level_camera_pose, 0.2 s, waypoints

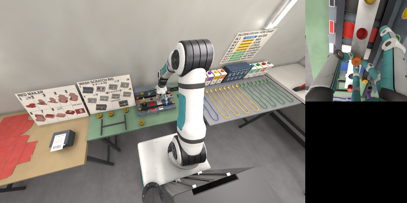R 59 726 570, -8 100 1, 49 3 87, 21, tips 0 -19 147, 89 -29 145, 12 15 146, -10 15 146, -89 -29 145. Base. Head -14 54. Camera 837, 0 81 58, 100 0 0
R515682392492600501549503587021t500500500i500500500m500500500r500500500l500500500 B500500500 E500500

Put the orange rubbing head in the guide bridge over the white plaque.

R515682392492600501549503587024t500499499m501502499r499501500
